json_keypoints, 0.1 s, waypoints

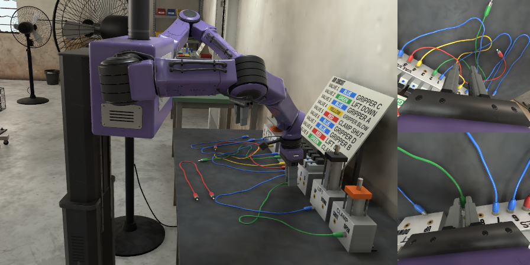R 546 57 42, 13 2 -99, -17 99 0, 12. L 378 309 163, 6 4 -100, -61 80 0, 23. Base. Camera 305 -1079 541, -6 95 -30, 100 8 5
{"right": {"points": [529.6, 54.8, 160.9, 548.3, 41.5, 42.0, 543.0, 73.2, 42.0]}, "left": {"points": [371.0, 304.0, 283.2, 364.5, 326.3, 163.5, 390.8, 291.7, 163.5]}, "base": [0.0, 0.0, 0.000]}

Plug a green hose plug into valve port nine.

{"right": {"points": [529.1, 54.9, 161.2, 546.9, 47.5, 42.3, 543.5, 67.6, 42.3]}, "left": {"points": [371.1, 303.5, 282.9, 364.9, 325.9, 163.2, 391.0, 291.2, 163.2]}, "base": [0.2, 0.0, -0.001]}
